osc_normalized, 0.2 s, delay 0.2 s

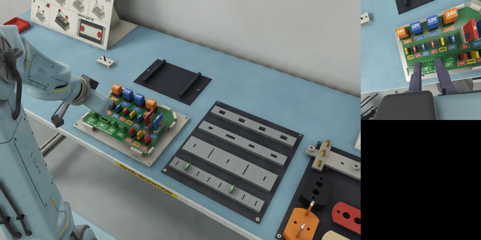R 406 211 102, 57 2 -82, -6 -100 -6, 26. Camera 12 -327 703, 55 39 -74, 53 -84 -5

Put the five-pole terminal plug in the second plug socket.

[-0.007, 0.009, -0.052, -0.002, 0.001, 0.008, 1.00]
